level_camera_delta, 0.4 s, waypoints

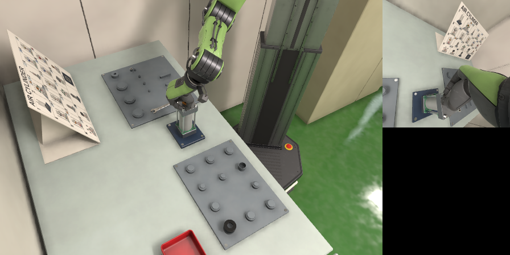R -2 721 683, 22 96 18, -96 18 23, 0, tips 15 37 123, 16 58 124, 7 44 64, -10 42 57. Base. Camera 881, 2 77 64, 100 -3 0

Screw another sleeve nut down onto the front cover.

R500501500500500500504t500495500i500503500m499499505r500499504 B500500500
